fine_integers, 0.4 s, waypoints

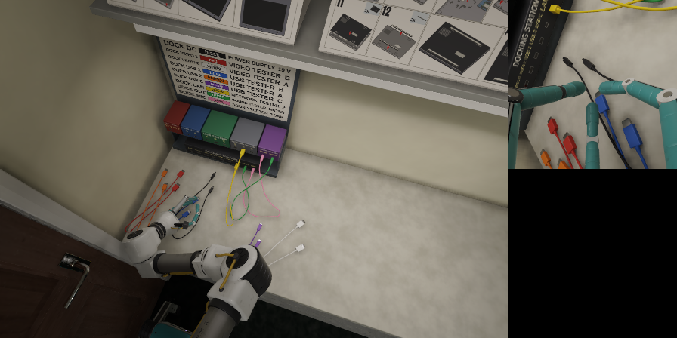R 602 29 60, 78 -12 -61, -60 10 -79, 19, tips 0 -16 200, 14 8 200, -14 8 200. Base. Camera 300 -313 1097, 44 15 -88, 34 -94 1
60184,2858,6023,-15585,18257,-8964,1935,0,-1623,19971,1371,780,19955,-1397,823,19971,0,0,0

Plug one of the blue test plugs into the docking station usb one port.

66752,724,1857,-15598,18247,-8958,1946,0,-1644,19977,1412,862,20000,-1418,846,19979,0,-3,-1
